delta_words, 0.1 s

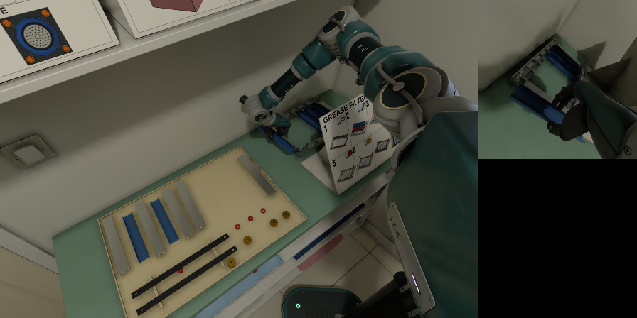R 99 720 735, 0 100 0, 81 0 59, 29, tips 14 24 124, 24 68 125, 6 68 125, -10 43 56, -22 42 51. Base. Camera 1649, -5 76 65, 100 7 0

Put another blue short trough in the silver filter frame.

R right 30 away 29 cw 1 close 15t502514497i499493498m500493497r500500500l501500501 B500500500
